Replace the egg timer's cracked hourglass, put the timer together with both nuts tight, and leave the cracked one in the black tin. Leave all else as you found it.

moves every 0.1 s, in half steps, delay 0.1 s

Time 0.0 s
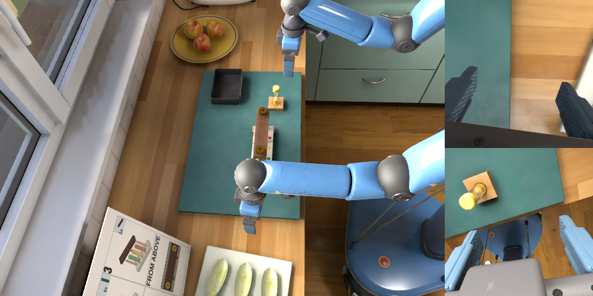C558 R528724468500600500525500597094e603690456 L495746351500600500475500403094e575690347

hold
L500492503500502500500
L501480506500504500500
L501466511500508500500
L502454514500512500500
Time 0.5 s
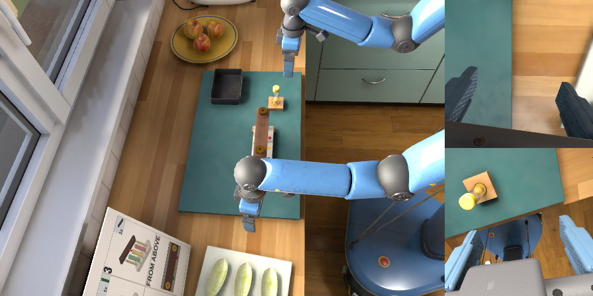C558 R528724468500600500525500597094e603690456 L495743352500600500473500404094e574689347

L499442517500516500500
L498436519500518500500
L500436526500522500500
L504442536500528500500
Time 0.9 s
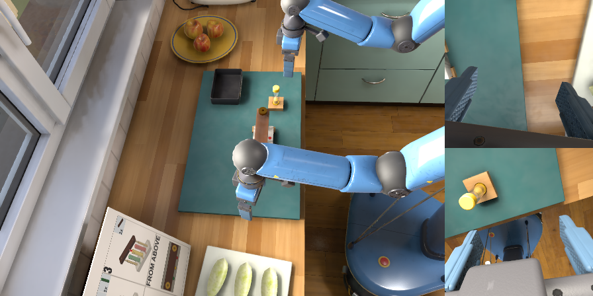C558 R528724468500600500525500597094e603690456 L495730356500600500461500408094e573689348

L507454543501532498500
L507466549500534497500
L508478552500534500500
L509488553500532500500
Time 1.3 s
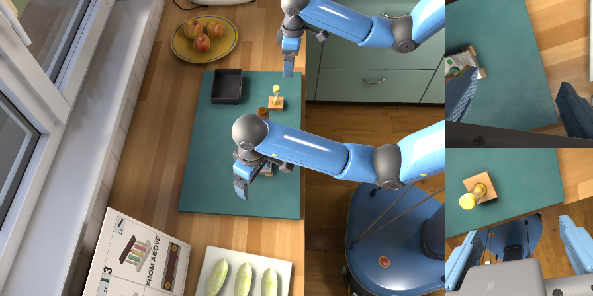C558 R528724468500600500525500597094e603690456 L496721366500600500439500421094e571687352

L510496549500530500500
L508496542500528500500
L507496533500524500500
L505498526500518500500
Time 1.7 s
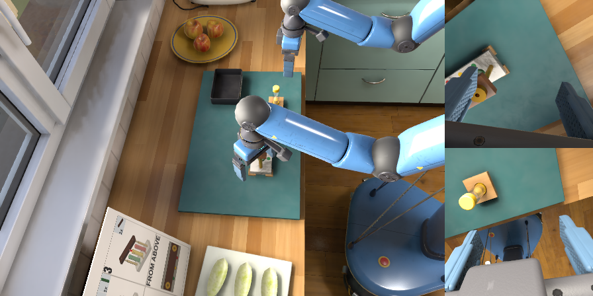C558 R528724468500600500525500597094e603690456 L497720376500600500423500436094e571686357

L503498515500510500500
hold
hold
L500500500500502500476
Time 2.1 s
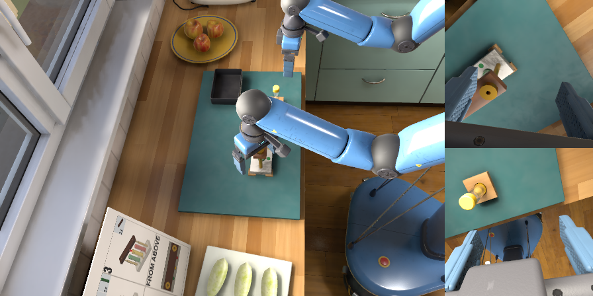C558 R528724468500600500525500597094e603690456 L498719379500600500419500442094e571686358

L500500503500506500500
L502500504500512500500
L502500507500520500500
L502500507500526500500
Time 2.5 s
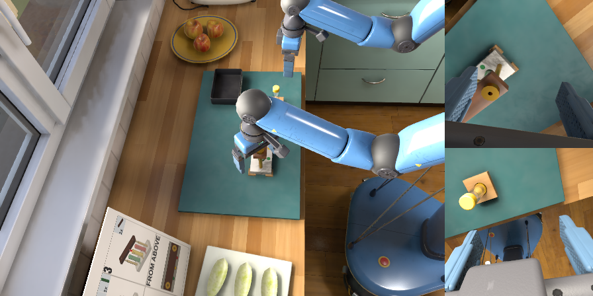C558 R528724468500600500525500597094e603690456 L498720379500600500415500448094e571686359

L501500508500530500500
L503500510500534500500
L503500510500536500500
L503500510500534500500
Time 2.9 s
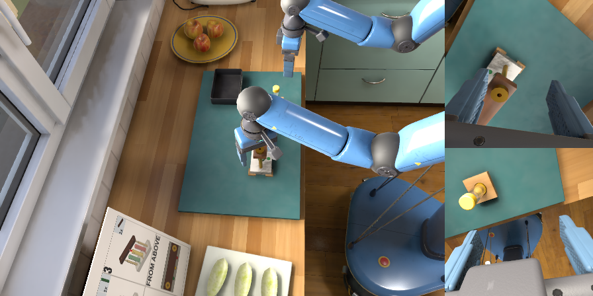C558 R528724468500600500525500597094e603690456 L498720381500600500406500466070e571686359

L501500511500534500500
L501500511500534500500
L503500510500534500500
L503500510501536498500
